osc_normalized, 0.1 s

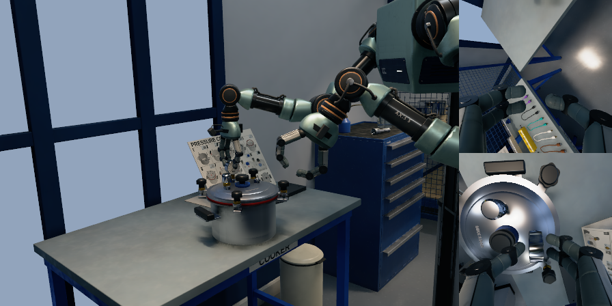R 606 -162 238, 2 -2 -100, 58 -81 3, 31, tips 0 -24 145, 12 24 147, -12 24 147. L 438 282 319, 58 0 -81, -81 0 -58, 25, tips 0 22 130, 12 -20 131, -12 -20 130. Base. Camera 508 1200 556, 7 -98 -20, -100 -7 -4

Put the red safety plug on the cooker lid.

[-0.005, -0.003, 0.022, 0.000, 0.000, 0.000, 0.49, 0.000, 0.000, 0.000, 0.000, 0.000, 0.000, 0.000, 0.000, 0.000, 0.000, 0.000, 0.000, 0.000, 0.000, 0.000, 0.61, 0.000, 0.000, 0.000, 0.000, 0.000, 0.000, 0.000, 0.000, 0.000, 0.000, 0.000, 0.000]
